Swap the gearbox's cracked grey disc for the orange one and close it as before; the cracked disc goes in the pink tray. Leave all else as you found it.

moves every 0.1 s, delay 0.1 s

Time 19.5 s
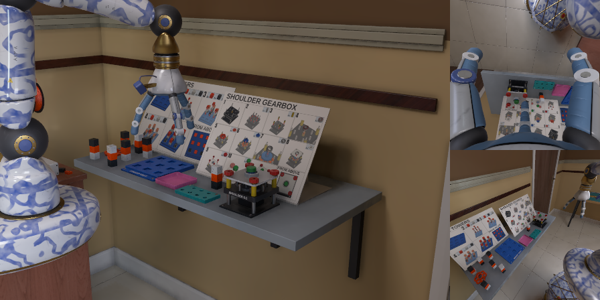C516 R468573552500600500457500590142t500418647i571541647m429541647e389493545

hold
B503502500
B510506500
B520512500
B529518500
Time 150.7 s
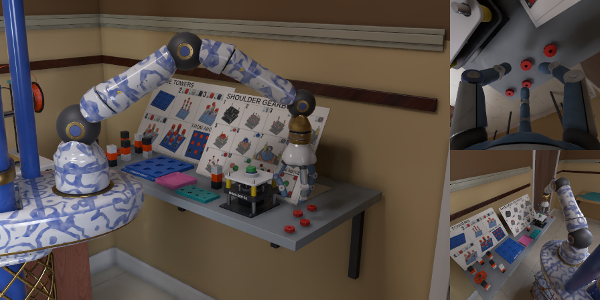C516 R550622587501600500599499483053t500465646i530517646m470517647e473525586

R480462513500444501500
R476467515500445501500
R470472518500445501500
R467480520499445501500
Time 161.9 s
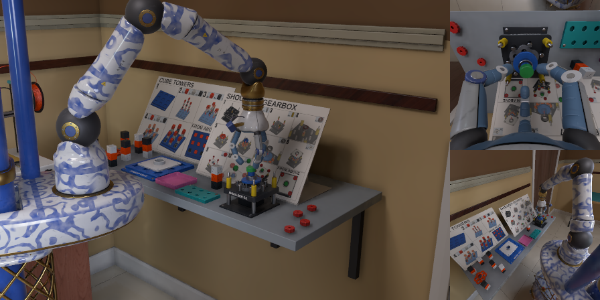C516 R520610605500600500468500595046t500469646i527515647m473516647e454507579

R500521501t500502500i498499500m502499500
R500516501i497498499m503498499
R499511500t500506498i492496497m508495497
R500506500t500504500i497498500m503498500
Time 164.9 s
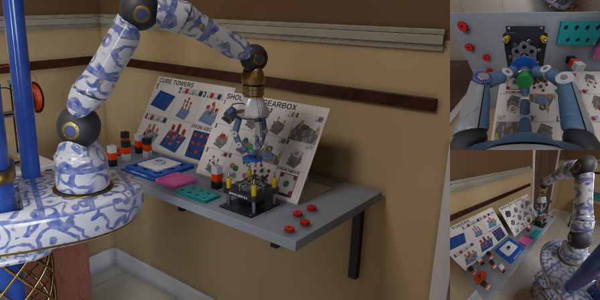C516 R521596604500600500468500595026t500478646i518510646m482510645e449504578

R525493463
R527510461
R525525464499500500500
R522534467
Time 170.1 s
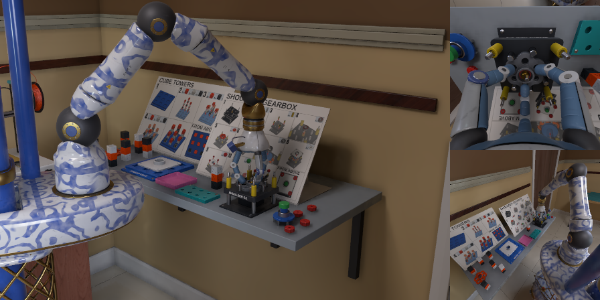C516 R521623605500600500468500595035t500474647i522513647m478513647e460512580

R500502500t500501500i498499500m502498499
Rt500504498i494496497m507496497
Rt500508496i489493494m512493494
Rt500511495i486492493m514492493
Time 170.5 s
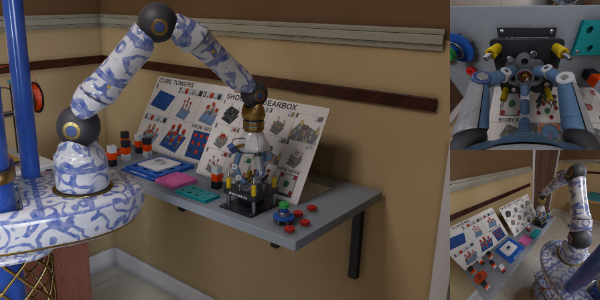C516 R521623605500600500468500595030t500476646i520511647m481511647e460512580

Rt500510496
Ri487493494
hold
R500499500
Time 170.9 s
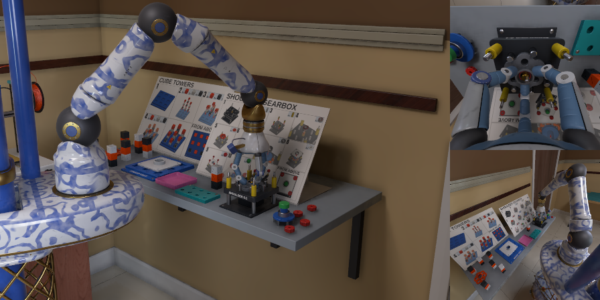C516 R521623605500600500468500595028t500477646i519511646m481511646e460512580

hold
R500497500
R500492500
R500486500
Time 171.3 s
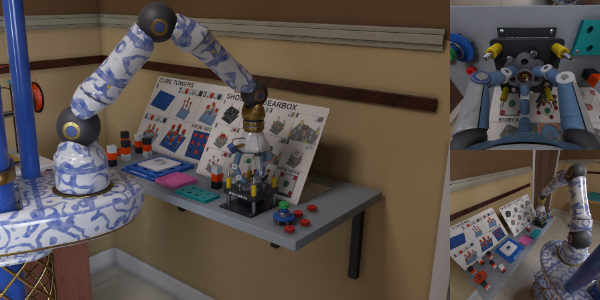C516 R521622605500600500468500595028t500477646i519511646m481511646e459511580

R500478500
R500474500
R499477500
R500483500
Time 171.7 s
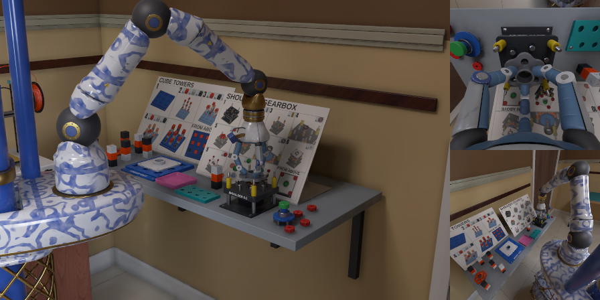C516 R521613605500600500468500595028t500477646i519511646m481511646e455508580

R500489500
R500494500
hold
hold
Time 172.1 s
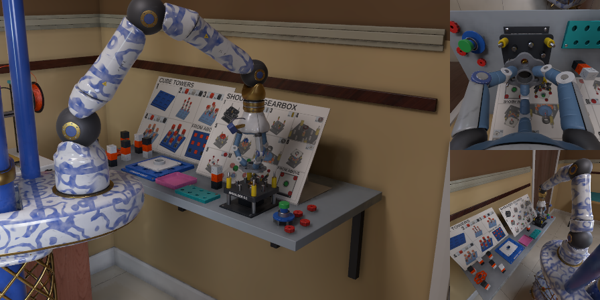C516 R521609605500600500468500595028t500477646i519511646m481511646e454507579

R500486500
R497473501
R486470509
R474476519
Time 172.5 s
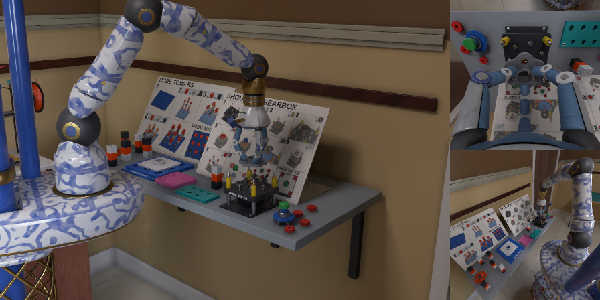C516 R520602606500600500469500595028t500477646i519511646m481511646e449504580

R464490526
R458503530
R456511531
R456513531
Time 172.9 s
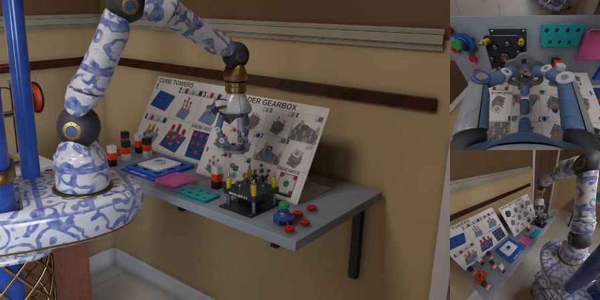C516 R504599617501600499469501595028t500477646i519511646m481511646e438499584

R457515530501499501500
R458517530
R458519529
R459519529
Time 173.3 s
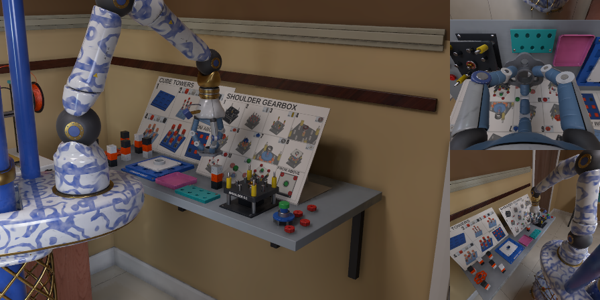C516 R485606629500600500468500595028t500477646i519511646m481511646e432497588

R458520529
R459522529
R461523527e508504513
R465523524
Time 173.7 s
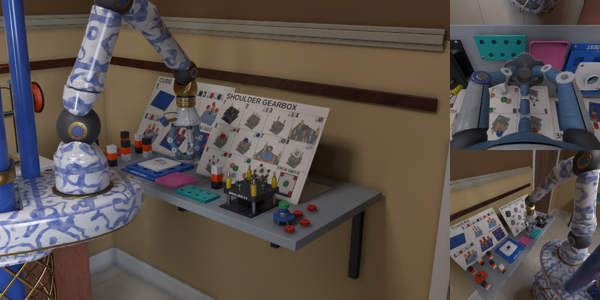C516 R467616641500600499468501595028t500477646i519511646m481511646e433498593

R476519517
R486515511
R494510505
R498506501
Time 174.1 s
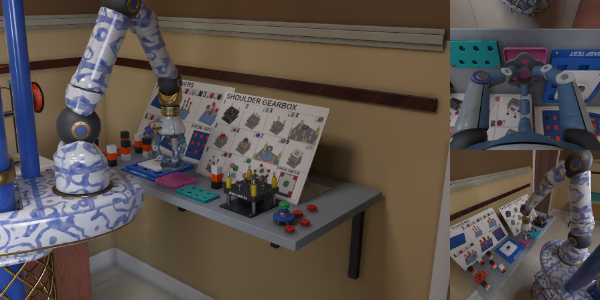C516 R457623648500600500468500595028t500477646i519511646m481511646e436500598

hold
Rm513494494
hold
hold
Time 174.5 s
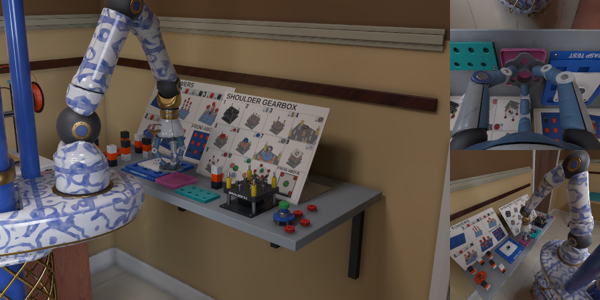C516 R457624648500600500468500595028t500477646i519511646m481511646e436500598

R506508503
R512516506
R511520506
R506518503
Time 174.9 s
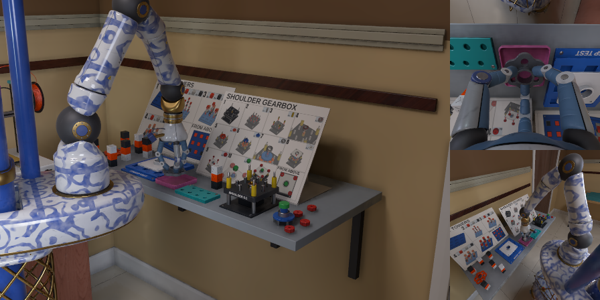C516 R460630650499600500468500595028t500477646i519511646m481511646e442504602

R503515501
R501512500
R500508500
R500504500t500507497i490494495m510495496
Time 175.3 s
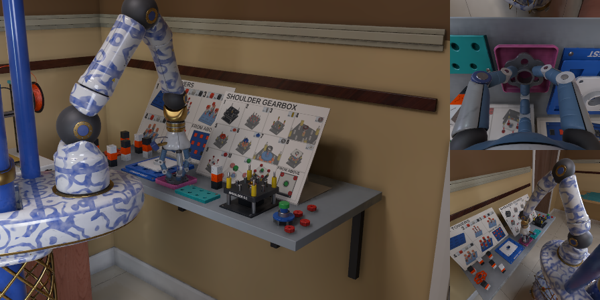C516 R461636650499600500468500595028t500477646i519511646m481511646e446506605

Rt500502499i496498499m503498499
Rt500499500i501500500m499500500
R500499500t500499500i501501500m499501500
Rt500498500i502501500m499501500
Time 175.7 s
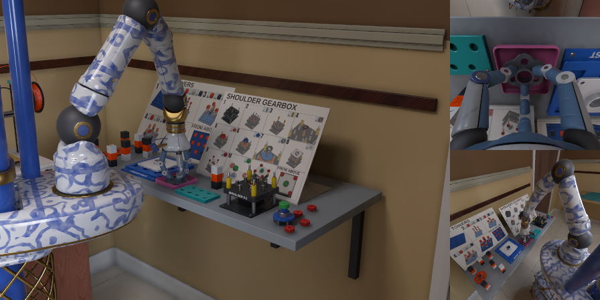C516 R461636650499600500468500595031t500476646i521512647m480512647e446507606

Rt500498500i502501500m498501500
Rt500496500i503502500m497502500
Rt500497500i503502500m496503500
Ri503502500m496502500
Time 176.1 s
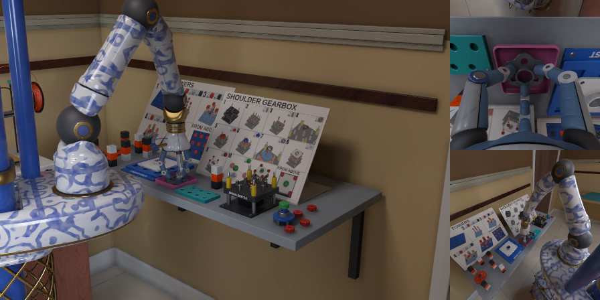C516 R461636650500600500468500595037t500472646i523513646m477513647e446507605

R500498500
R500490500i502502500
R498481502500499499500
R488477513500493499500t500499501i501500500
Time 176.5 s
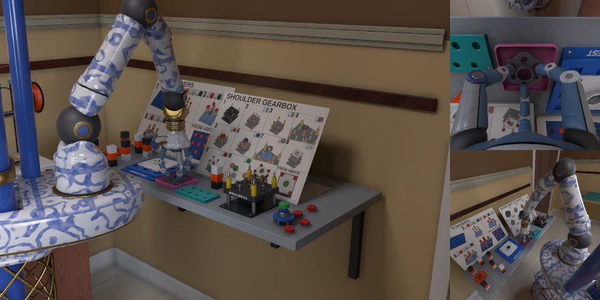C516 R461632650500600500467500594042t500472646i525515646m475514647e443504603

R478479526500485500500
R471482536500481501500
R468484540500480501500
R466486542500479500500
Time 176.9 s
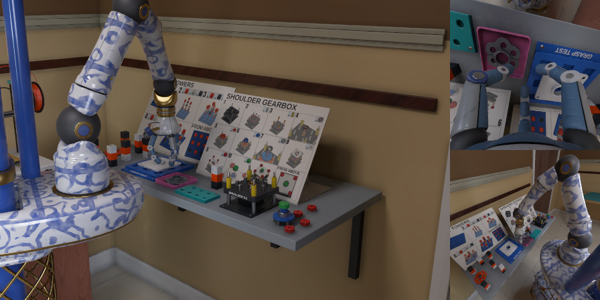C516 R449624664500600500445500583042t500471647i526514646m475514647e439504607

R465487542500478500500
R465488542500478500500
R465489542500479500500
R465489542501479501500
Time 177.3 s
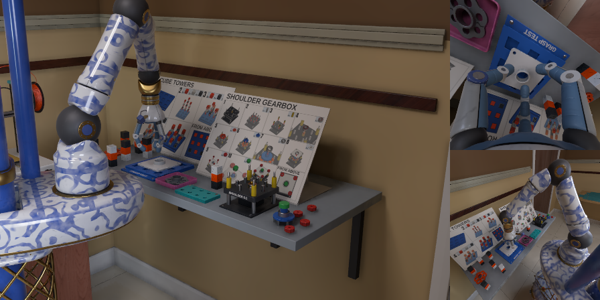C516 R434618682501600499421501561042t500471647i526514646m475514647e438507616

R465490542501479501500
R466490542501479500500
R465491542501479500500
R465492542500479500500
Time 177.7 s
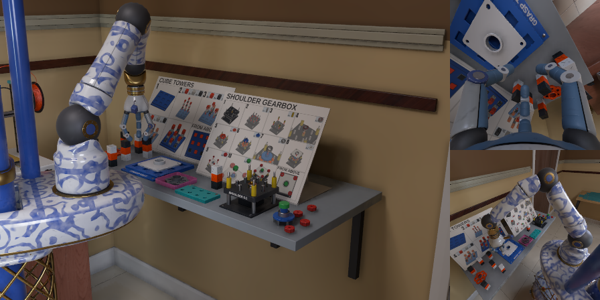C516 R419614700500600500406500534042t500471647i526514646m475514647e436515629

R465493542500479500500
R466495541501480500500
R468497538501481500500
R477499528501486500500
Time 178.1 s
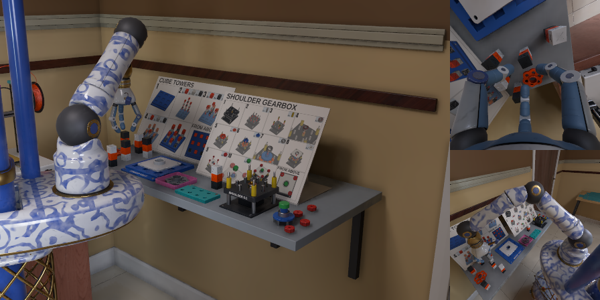C516 R404612717500600499400500504042t500471647i526514646m475514647e430526643

R485502519501491500500
R492503509502495500500
R496503504501497500500
hold
